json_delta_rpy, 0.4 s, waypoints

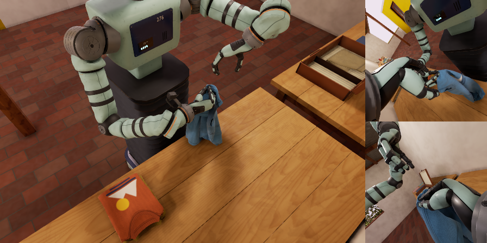R 358 17 1128, -57 82 -4, 82 57 0, 0, tips 13 33 105, 18 42 105, 4 40 106. L 396 56 1219, 0 0 -100, 57 82 0, 50, tips 13 -8 104, 18 -71 105, 4 -71 105. Base. Camera 755 -451 1713, -47 41 -78, 66 75 0

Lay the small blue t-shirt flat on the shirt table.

{"right": {"position": {"x": 0.0, "y": 0.0, "z": 0.1}, "thumb": {"thumb_x": 4.5, "thumb_y": 34.1, "thumb_z": -19.5}, "index": {"index_x": -3.3, "index_y": -22.5, "index_z": -12.6}, "middle": {"middle_x": 0.7, "middle_y": -13.0, "middle_z": -8.3}}, "left": {"position": {"x": 1.1, "y": 6.0, "z": 13.6}, "rotation": {"roll": 0.1, "pitch": 0.0, "yaw": 0.0}, "thumb": {"thumb_x": -0.3, "thumb_y": 0.4, "thumb_z": -0.1}, "index": {"index_x": -0.8, "index_y": 0.3, "index_z": -0.4}, "middle": {"middle_x": 0.0, "middle_y": -0.8, "middle_z": 0.0}}, "base": {"forward": 0.2, "left": 0.0, "turn_left": 0.0}}
